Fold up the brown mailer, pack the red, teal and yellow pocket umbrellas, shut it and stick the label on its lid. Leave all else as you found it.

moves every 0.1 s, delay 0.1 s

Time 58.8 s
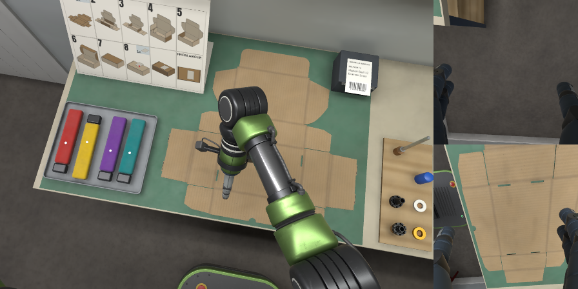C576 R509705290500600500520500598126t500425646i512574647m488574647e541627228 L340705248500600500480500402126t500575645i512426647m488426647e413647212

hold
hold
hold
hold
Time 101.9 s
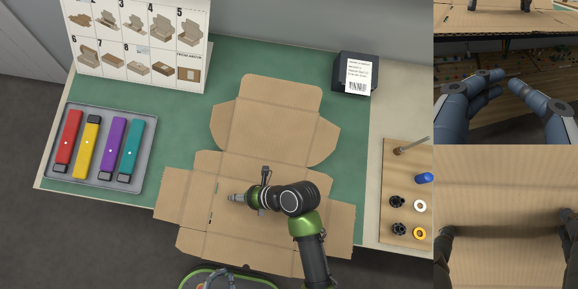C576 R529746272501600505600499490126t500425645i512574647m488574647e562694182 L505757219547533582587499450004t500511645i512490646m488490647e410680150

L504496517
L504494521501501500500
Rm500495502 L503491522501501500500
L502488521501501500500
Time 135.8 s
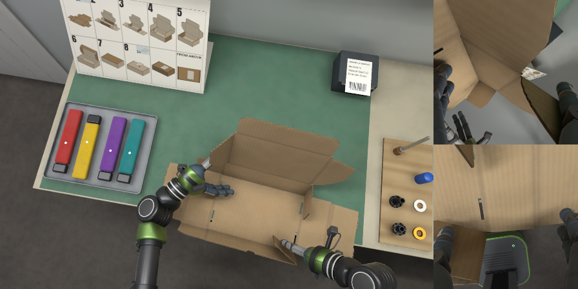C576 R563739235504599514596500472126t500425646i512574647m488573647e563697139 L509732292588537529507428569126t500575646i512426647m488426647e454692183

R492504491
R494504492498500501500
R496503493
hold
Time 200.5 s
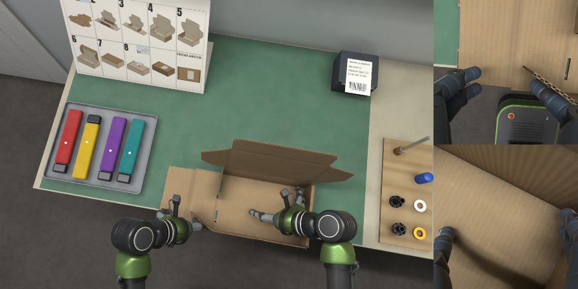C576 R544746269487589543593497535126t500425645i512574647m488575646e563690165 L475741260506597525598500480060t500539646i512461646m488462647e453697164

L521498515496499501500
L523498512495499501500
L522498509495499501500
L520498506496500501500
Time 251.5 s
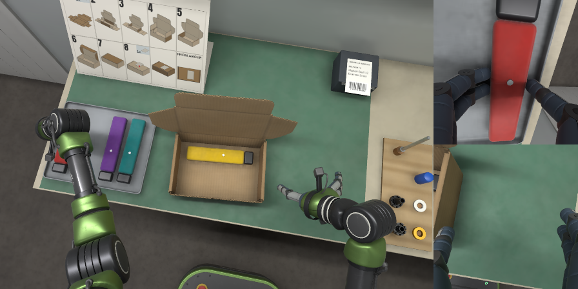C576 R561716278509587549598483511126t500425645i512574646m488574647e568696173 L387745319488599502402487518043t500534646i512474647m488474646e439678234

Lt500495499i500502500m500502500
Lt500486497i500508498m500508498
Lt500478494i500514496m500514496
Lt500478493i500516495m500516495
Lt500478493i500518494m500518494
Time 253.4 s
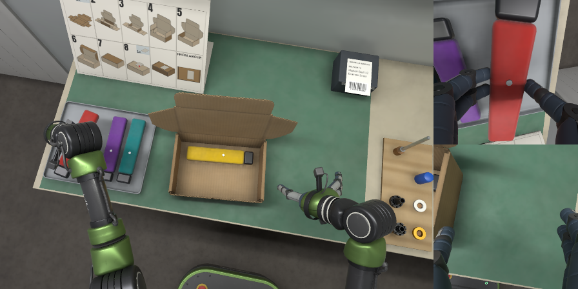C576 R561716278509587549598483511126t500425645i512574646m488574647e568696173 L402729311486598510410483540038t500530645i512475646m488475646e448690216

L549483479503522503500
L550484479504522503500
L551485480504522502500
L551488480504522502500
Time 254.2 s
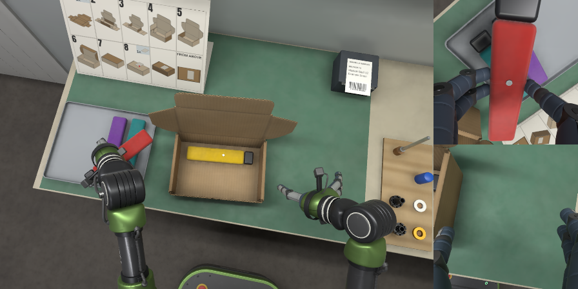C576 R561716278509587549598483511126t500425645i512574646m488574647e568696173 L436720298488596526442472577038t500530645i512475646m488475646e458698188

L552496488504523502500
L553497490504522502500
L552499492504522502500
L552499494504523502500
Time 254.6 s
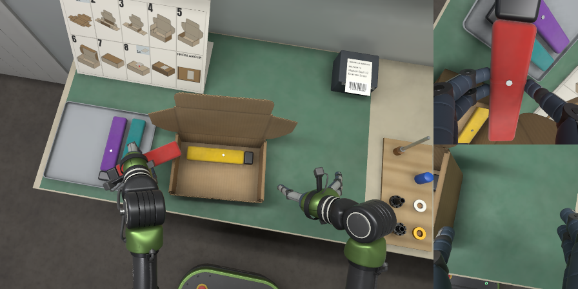C576 R561716278509587549598483511126t500425645i512574646m488574647e568696173 L453718294492594533466467588038t500530645i512475646m488475646e459698178

L551500495504523502500
L552500496503522502500
L552500497503520502500
L552500499503518502500
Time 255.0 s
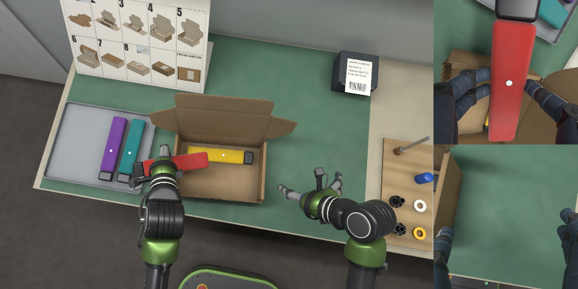C576 R561716278509587549598483511126t500425645i512574646m488574647e568696173 L471719293498593538491462592038t500530645i512475646m488475646e458698174

L551500500503515502500
L550500501502510501500
L546500502
L540500503
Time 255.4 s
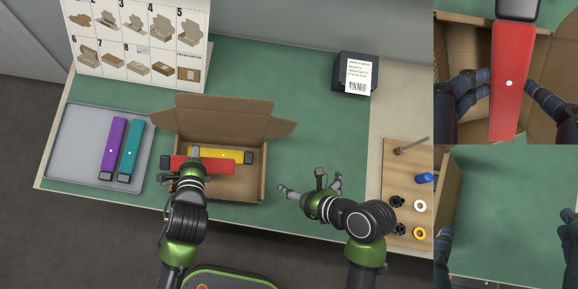C576 R561716278509587549598483511126t500425645i512574646m488574647e568696173 L488719292503591540509460591038t500530645i512475646m488475646e458698175

L533500503500501499500
L523500503
L513500501
Lt500480494i500519494
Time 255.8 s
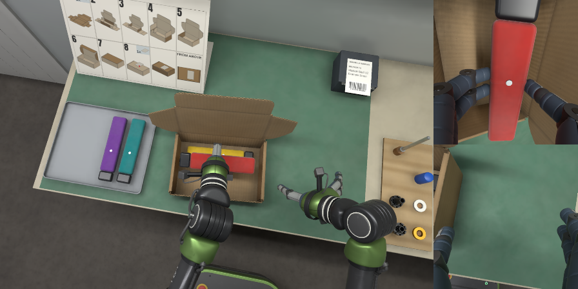C576 R561716278509587549598483511126t500425645i512574646m488574647e568696173 L501719294504591540510459591038t500530645i512475646m488475646e460698180

hold
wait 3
L499499499
L498499499
hold
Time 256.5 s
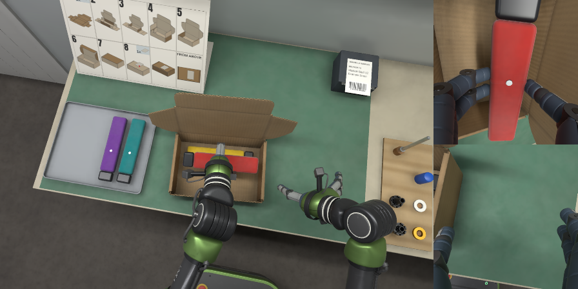C576 R561716278509587549598483511126t500425645i512574646m488574647e568696173 L502720294504591540510459591038t500530645i512475646m488475646e460698181

hold
hold
hold
L500504499
L500509498501500500500
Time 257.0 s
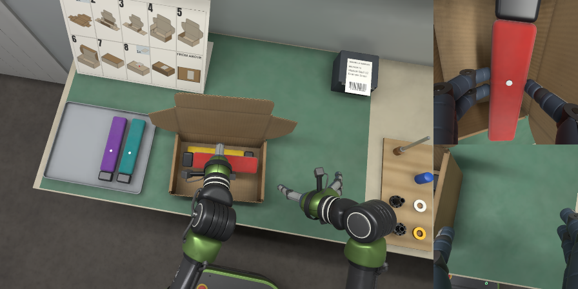C576 R561716278509587549598483511126t500425645i512574646m488574647e568696173 L502720294504591540510459591038t500530645i512475646m488475646e460698181

L499516498
L499520497502500500500
L500526497502500500500
L501530497503500500500
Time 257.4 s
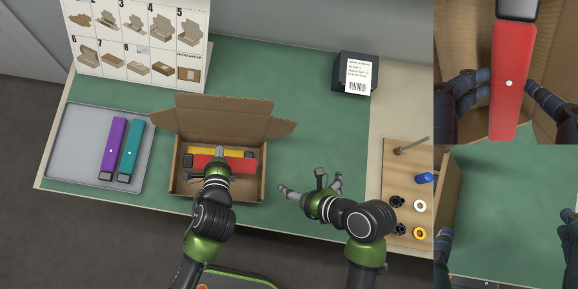C576 R561716278509587549598483511126t500425645i512574646m488574647e568696173 L501724294504591541510459590038t500530645i512475646m488475646e459698179

L501532497
L500532498502500500500
L499529500502500500500
L499526501
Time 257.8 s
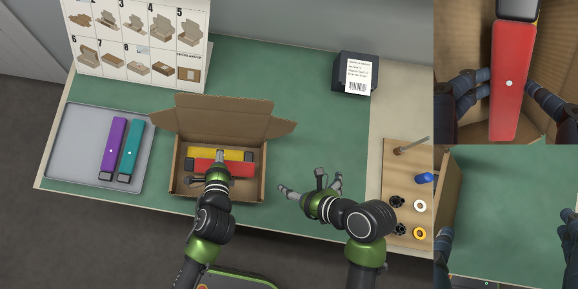C576 R561716278509587549598483511126t500425645i512574646m488574647e568696173 L502735293504590543510456589038t500530645i512475646m488475646e458698177

L499520502502500499500
L499515501
L500509500
hold
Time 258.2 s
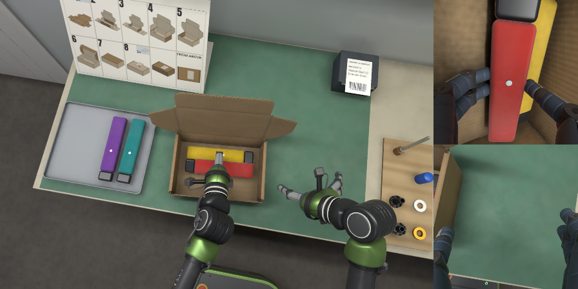C576 R561716278509587549598483511126t500425645i512574646m488574647e568696173 L501742294505589546510454588038t500530645i512475646m488475646e457698176

L499506500
hold
hold
Lt500481496m500519494
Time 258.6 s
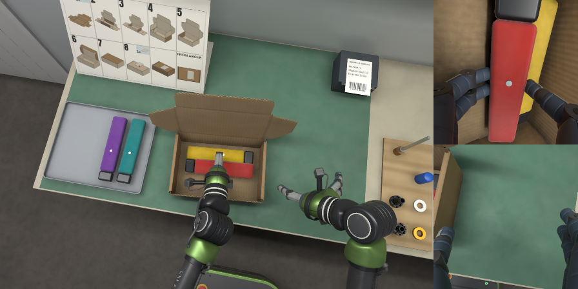C576 R561716278509587549598483511126t500425645i512574646m488574647e568696173 L501742294505588547510453588038t500530644i512475646m488475646e457698176

L499505500498500501500t500490498i500510497m500510497
Lt500499500i500501500m500500501
L500504500t500501500i500498500m500498500
Lt500502500i500497500m500497500
L499498499t500502500
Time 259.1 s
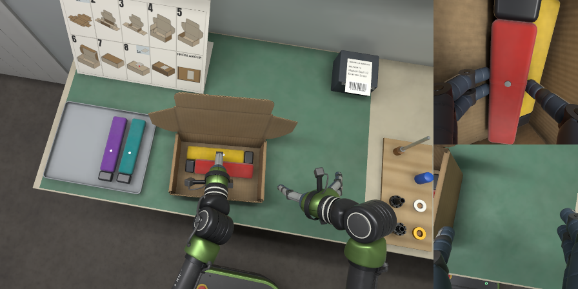C576 R561716278509587549598483511126t500425645i512574646m488574647e568696173 L501743294505589546510454588041t500532644i512473647m488473647e458698176

L499492498
L498483499t500501500i500498500m500498500
L497473500499500500500t500499500m500499500
L495467500497500500500t500497500
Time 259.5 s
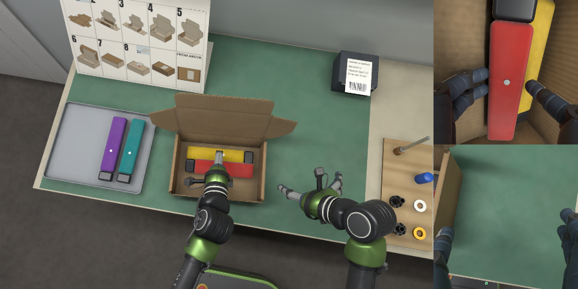C576 R561716278509587549598483511126t500425645i512574646m488574647e568697173 L501740294505589545510455589046t500533644i512471647m488471647e458698176

L494462500495500500500
L493461500494500501500
L493463499494500501500t500500501i500497500m500498500
L493468498495500501500t500501501
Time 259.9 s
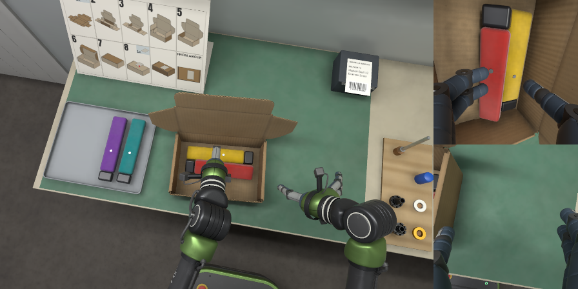C576 R561716278509587549598483511126t500425645i512574646m488574647e568696173 L499728294504591540510459591043t500531644i512471646m488470647e458698178

L495474497496500500500t500502501m500498500
L497482498497500500500
Lm500499500
L499495499t500501500
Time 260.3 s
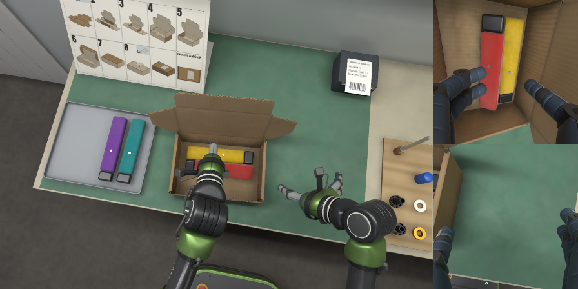C576 R561716278509587549598483511126t500425645i512574646m488574647e568696173 L497720294504593536510464593047t500532645i512468646m488469647e460698181

hold
hold
L500500499
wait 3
L500500500
hold
hold
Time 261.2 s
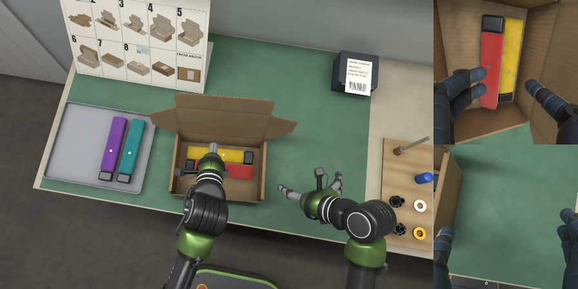C576 R561716278509587549598483511126t500425645i512574646m488574647e568696173 L497720294504593536510464593048t500533645i512468646m488468647e460698182

hold
L496499498500497500500
L491499497500494499500
L484499496499489498500
L479499496498486498500
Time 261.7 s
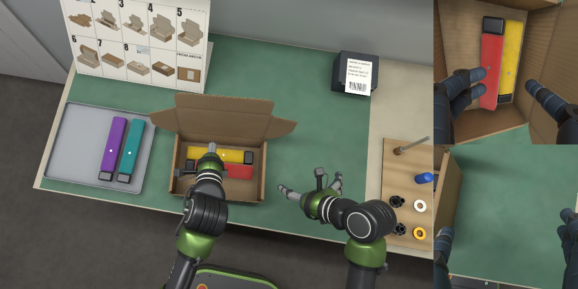C576 R561716278509587549598483511126t500425645i512574646m488574647e568696173 L496720294503593536508464593048t500533645i512468646m488468647e460698181

L475498497498482497500
L471497497498480497500
L469497498498478497500
L468497498498478497500
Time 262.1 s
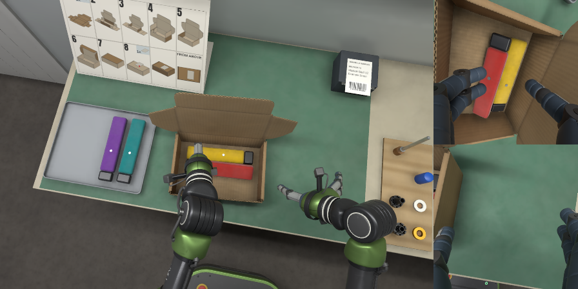C576 R561716278509587549598483511126t500425645i512574646m488574647e568696173 L488719293500594534489466594048t500533645i512468646m488468647e460698181

L468496499497477497500
L469496500497477497500
L469497501497477497500
L469499501498478497500
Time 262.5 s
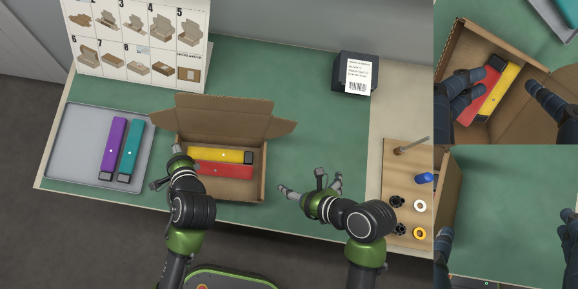C576 R561716278509587549598483511126t500425645i512574646m488574647e568696173 L477718293495595530464470588048t500533645i512468646m488468647e460698183

L469500503498478497500
L469501505497478497500
L470503508497477497500
L470504509497477498500
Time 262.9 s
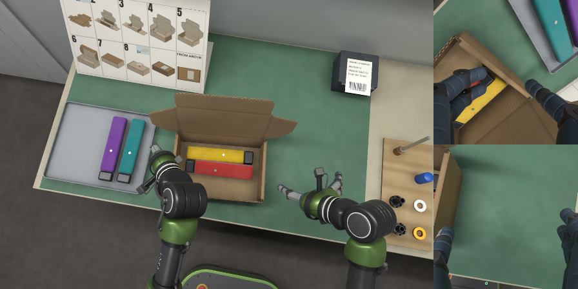C576 R561716278509587549598483511126t500425645i512574646m488574647e568696173 L467719294492596526441475577048t500533645i512468646m488468647e461698187

L470508510497478498500
L470511510498478497500
L470514511498478497500
L470516512498477497500
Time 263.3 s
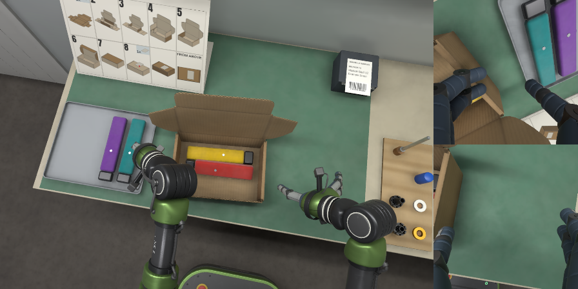C576 R561716278509587549598483511126t500425645i512574646m488574647e568696173 L457721298489597520422479559048t500533645i512468646m488468647e462697195

L470519513497478497500
L469521515498478497500
L469523516498480497500
L471524516498483498500
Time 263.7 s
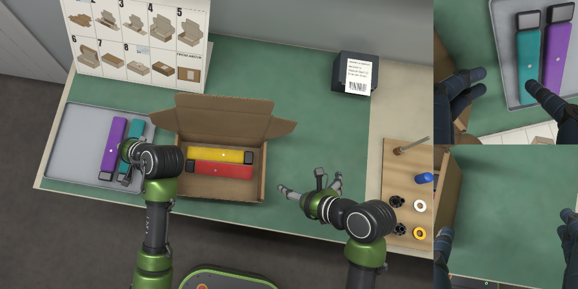C576 R561716278509587549598483511126t500425645i512574646m488574647e568696173 L447728302489598514409484537048t500533645i512468646m488468647e461694204

L475522514498486498500
L480517511499490499500
L488509506
L494504502500497500500
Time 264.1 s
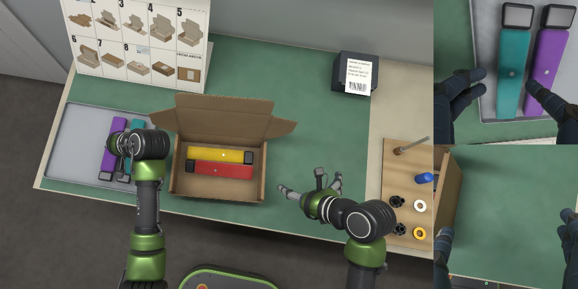C576 R561716278509587549598483511126t500425645i512574646m488574647e568696173 L438736308489599509403488521048t500533645i512468646m488468647e459692213

hold
L500499499
hold
hold
hold
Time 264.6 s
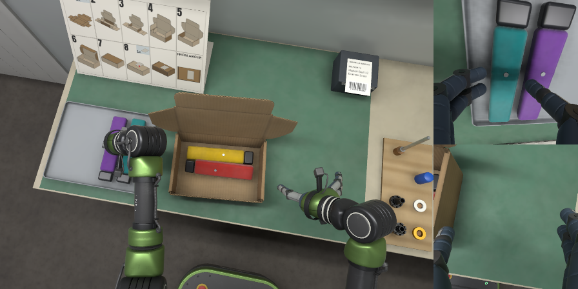C576 R561716278509587549598483511126t500425645i512574646m488574647e568696173 L436737308489599509402488518048t500533645i512468646m488468647e459691214

hold
hold
L501498499
hold
hold
L500499499
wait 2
L500502500t500498500i500501500m500501500
L500505501500501500500t500494499i500504499m500505499
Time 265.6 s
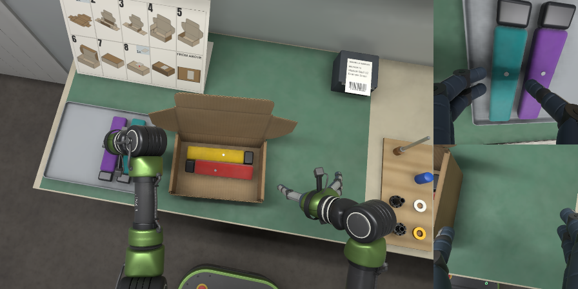C576 R561716278509587549598483511126t500425645i512574646m488574647e568696173 L436736308489599509402488518048t500533645i512468646m488468647e459691214

L499508502t500498500i500502500m500502500
L499510503t500494499i500505499m500505499
L499513503501501500500t500502501i500500501m500499501
L500514503
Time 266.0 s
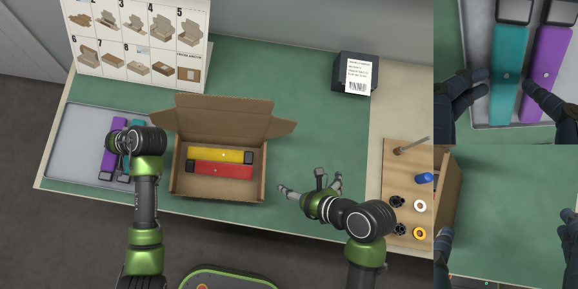C576 R561716278509587549598483511126t500425645i512574646m488574647e568696173 L436739309489599509403488519039t500528645i512472646m488472646e459691214

L501514502
L503511501t500501500m500499500
L503507500
hold
